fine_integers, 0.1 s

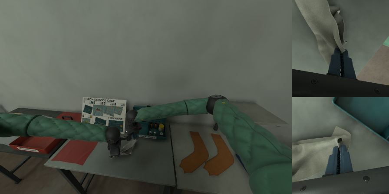R 654 63 79, 0 -1 -100, 58 -81 0, 3. L 539 160 72, 9 -2 -100, -99 -6 -9, 4. Camera 156 -1 715, 87 -4 -49, -5 -100 0
65367,6263,7908,29875,9554,-16,333,53850,16004,7237,-22468,21172,-1228,371

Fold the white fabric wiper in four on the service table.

65622,7351,9061,29849,9634,-25,514,53574,16630,8398,-22930,20670,-1401,0
